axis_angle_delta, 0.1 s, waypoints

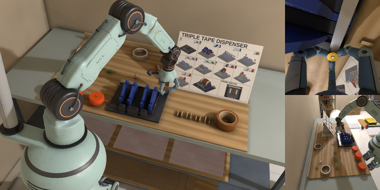R 458 -277 40, 0 0 -100, 98 -22 0, 24, tips 0 -21 132, 18 10 132, -16 8 132. Base. Camera -613 -478 1035, 69 21 -69, 32 -95 3

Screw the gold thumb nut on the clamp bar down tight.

position: 0.0 0.0 -0.1; rotation: -0.12 -0.05 0.99 0.3; gripper: 3.0; thumb: 0.0 -0.3 0.0; index: 0.3 0.2 0.0; middle: -0.2 0.2 0.0
base: 0.0 0.0 0.0
